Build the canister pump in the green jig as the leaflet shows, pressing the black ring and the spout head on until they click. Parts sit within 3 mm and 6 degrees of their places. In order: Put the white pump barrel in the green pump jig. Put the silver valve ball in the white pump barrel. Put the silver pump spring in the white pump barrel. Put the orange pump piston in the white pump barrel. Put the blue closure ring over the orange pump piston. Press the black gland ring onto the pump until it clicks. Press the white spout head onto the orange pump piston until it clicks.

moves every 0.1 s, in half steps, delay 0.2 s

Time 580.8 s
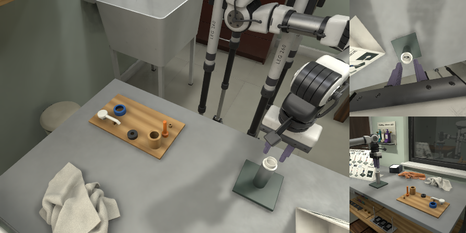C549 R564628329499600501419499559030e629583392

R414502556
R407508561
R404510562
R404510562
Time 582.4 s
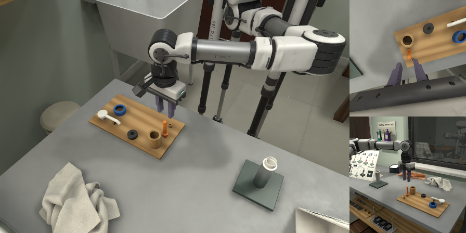C549 R496640372500600501419499559030e587580367

R501520498
R499510497
R500504500
hold
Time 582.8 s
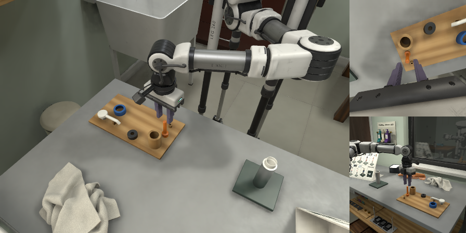C549 R496646372499600501419499559030e586584366

hold
hold
R500502500500500500497
R498506499500500500496
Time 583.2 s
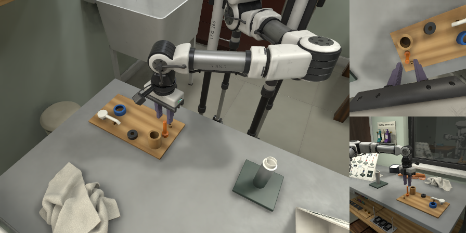C549 R496647372499600501419499559030e586584366

R499510497
R501514498
R501518498
R501520498500500500497
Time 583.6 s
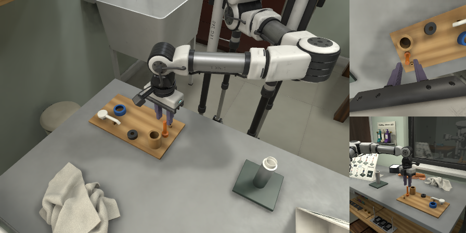C549 R496648372499600501419499559027e586584366

R501520498
R500518500
R500512500
R500506500
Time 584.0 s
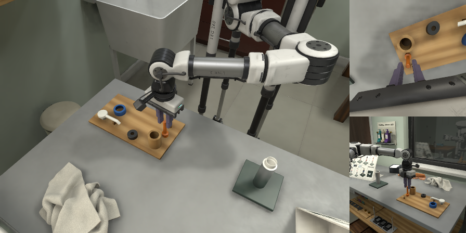C549 R496652372499600501419499559023e586586365

R500504500
hold
R500500500
hold
